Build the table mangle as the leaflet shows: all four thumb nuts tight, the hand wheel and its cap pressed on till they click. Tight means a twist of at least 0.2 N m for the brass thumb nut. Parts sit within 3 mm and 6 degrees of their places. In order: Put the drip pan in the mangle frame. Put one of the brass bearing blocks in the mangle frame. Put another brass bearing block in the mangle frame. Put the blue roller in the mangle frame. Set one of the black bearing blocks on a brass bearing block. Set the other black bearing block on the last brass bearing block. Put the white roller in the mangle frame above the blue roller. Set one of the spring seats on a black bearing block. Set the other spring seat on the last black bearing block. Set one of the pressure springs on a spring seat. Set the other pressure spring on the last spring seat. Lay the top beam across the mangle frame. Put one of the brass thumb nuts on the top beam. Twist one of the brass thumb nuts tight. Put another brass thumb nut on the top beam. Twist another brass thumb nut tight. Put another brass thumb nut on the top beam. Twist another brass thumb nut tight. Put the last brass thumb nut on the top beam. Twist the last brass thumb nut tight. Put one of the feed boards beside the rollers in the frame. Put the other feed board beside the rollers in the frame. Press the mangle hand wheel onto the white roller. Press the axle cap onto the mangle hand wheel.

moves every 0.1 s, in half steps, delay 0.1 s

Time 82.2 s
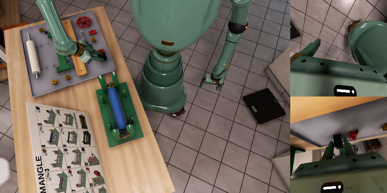C566 R446722408559577525462500592026e398631447 L618816413500600500402500518110e624695440

R500498500500500500493
hold
R500498500500500500493
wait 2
R500496500
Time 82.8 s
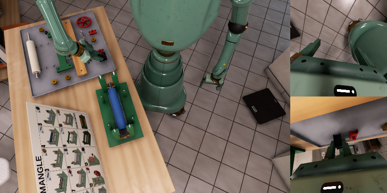C566 R445722408559577525462500592023e398631447 L618816413500600500402500518110e624695440

R500488500
R500476500
R501466501
R501456501
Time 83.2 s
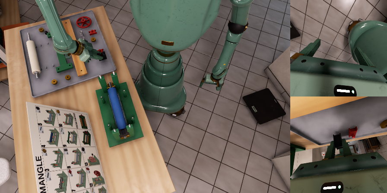C566 R445719408559577524462500592023e398631448 L618816413500600500402500518110e624695440

R500448500
R500456500
R501478501
hold
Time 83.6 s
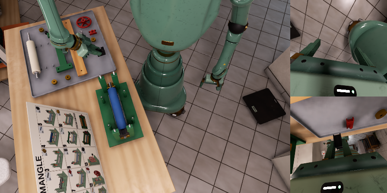C566 R445710408559577524462500593023e398628453 L618816413500600500402500518110e624695440

hold
hold
R489482488497498500500
R479464475490490501500
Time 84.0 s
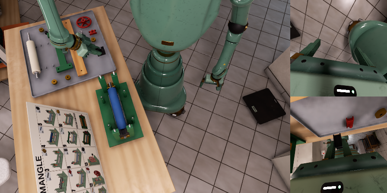C566 R445709408559577525462500592023e398627454 L618817413500600500402500518110e624695440

R474450458471466508500
R479446446453442514500
R488446440446424518500
R495452442447418520500
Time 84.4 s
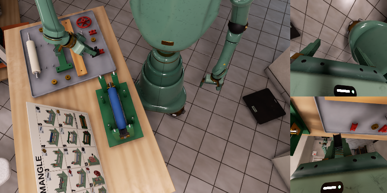C566 R440699399546586520436517575023e398626454 L618816413500600500402500518110e624695440

R502458443453412523500
R506462445457410524500
R509464448465408527500e499498443
R510466449471408530500e502492432
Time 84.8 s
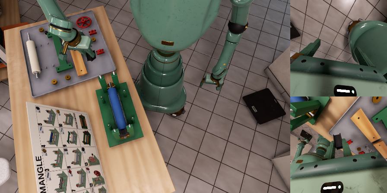C566 R440690387520597511403518515023e398626447 L618817413500600500402500518110e624695440

R514466451479408533500
R517468451485406536500
R520468451492406538500
R521470452497408541500
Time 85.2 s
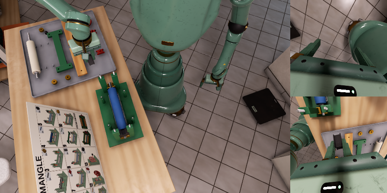C566 R443683377490599501415492449023e399625431 L618816413500600500402500518110e624695440

R525472454504408543500
R530474456511410544500
R537474457518414549500
R542478457524416552500
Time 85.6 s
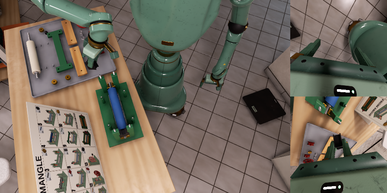C566 R449678367462592490470478407023e405622411 L618816413500600500402500518110e624695440

R552488465528422553500e589454388
R559498478530432549500e603448397
R550506494519458532500
R537512507508482512500
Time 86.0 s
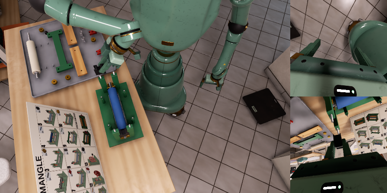C566 R460676360439577481526498404023e423613387 L618817413500600500402500518110e624695440

R520512509501496501500
hold
hold
hold
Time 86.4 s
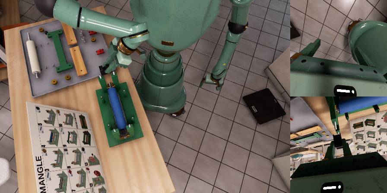C566 R463678362438576480530500405023e430612382 L618816413500600500402500518110e624695440

R503514500
R503528500499500499500
R503534500
R501530501
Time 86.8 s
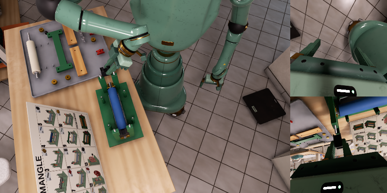C566 R464681361438576480530499405023e430614381 L618817413500600500402500518110e624695440

R501522501
R501514501
R500508500
R500508500
